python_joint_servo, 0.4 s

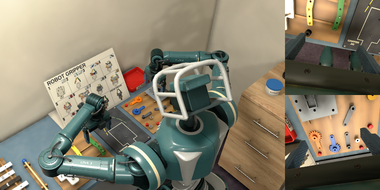R joints 93 54 -92 102 -88 90 -43, 466 -258 136, 0 1 -100, -100 -1 0, 110. L joints 91 48 -83 119 -85 96 -108, 386 168 169, 0 -1 -100, 1 -100 1, 107. Torso joints 380. Base. Camera -429 694 1386, 51 -49 -71, -67 -74 3
right.servo_j([1.620, 0.942, -1.604, 1.774, -1.539, 1.566, -0.751])
right.gripper.move(0.110)
left.servo_j([1.594, 0.835, -1.452, 2.077, -1.489, 1.675, -1.886])
left.gripper.move(0.107)
torso.move(0.380)
base.move(0.000, 0.000, 0.000)

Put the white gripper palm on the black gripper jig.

right.servo_j([1.619, 0.942, -1.605, 1.773, -1.540, 1.566, -0.752])
left.servo_j([1.530, 1.075, -1.510, 2.036, -1.578, 1.601, -2.174])
